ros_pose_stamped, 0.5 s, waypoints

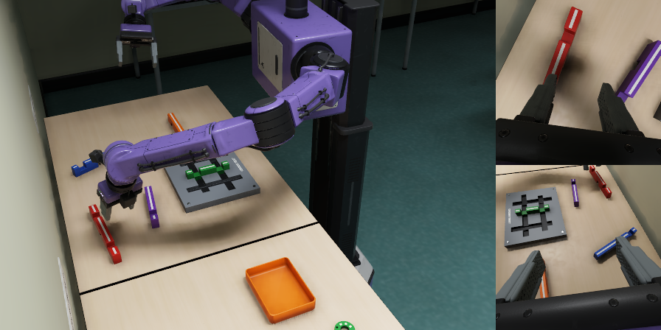R 474 -247 260, 15 80 -58, 98 -6 17, 94. L 625 241 88, 15 -41 -90, -93 -36 1, 56. Base. Camera 633 1354 936, -25 -79 -57, -95 32 -3
right_pose: {position: {x: 0.4739, y: -0.2473, z: 0.2599}, orientation: {x: -0.621, y: -0.638, z: -0.381, w: 0.250}}
right_gripper: {position: 0.0940}
left_pose: {position: {x: 0.6249, y: 0.2406, z: 0.0884}, orientation: {x: 0.804, y: -0.552, z: 0.180, w: 0.129}}
left_gripper: {position: 0.0557}
base: {forward: 0.0000, left: 0.0000, turn_left: 0.000}

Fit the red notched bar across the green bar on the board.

right_pose: {position: {x: 0.4740, y: -0.2473, z: 0.2599}, orientation: {x: -0.621, y: -0.638, z: -0.381, w: 0.251}}
left_pose: {position: {x: 0.6640, y: 0.2647, z: 0.0728}, orientation: {x: 0.745, y: -0.623, z: 0.184, w: 0.154}}
